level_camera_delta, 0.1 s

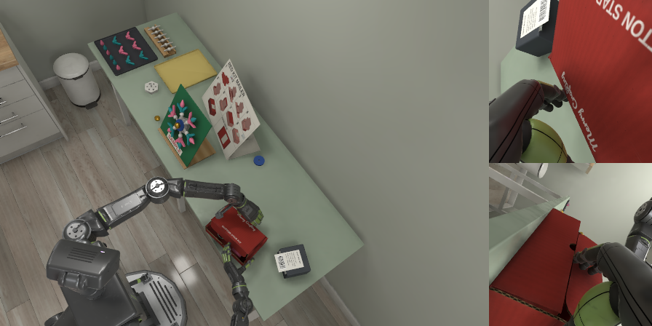R 130 1509 362, 45 17 88, -89 -4 46, 96, tips 15 -12 123, 22 108 123, 3 108 125, -13 107 122, -28 104 102. L 159 1517 539, 5 95 30, -77 -16 62, 96, tips 15 12 123, 21 -106 124, 4 -107 126, -13 -107 122, -28 -103 103. Base. Camera 2444, 9 88 47, 100 -10 0

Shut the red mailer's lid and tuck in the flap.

R501500500500501500500t499500501i499498501m501498500r500499500l500499500 L498496494506489506500t500500500i502498499m500500500r500500500l500498500 B500500500
